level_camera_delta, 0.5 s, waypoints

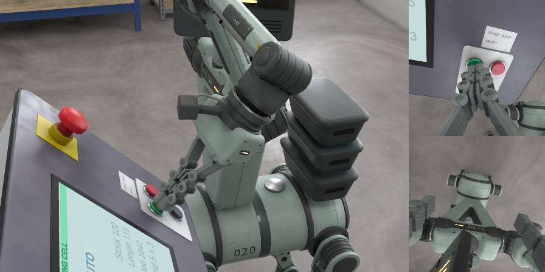R -175 361 1189, 0 100 0, -28 0 96, 116. L -45 497 652, -60 80 -5, -49 -32 81, 0. Camera 1659, 1 52 86, 100 -1 0

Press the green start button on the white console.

R500500500 L497504499500500500501
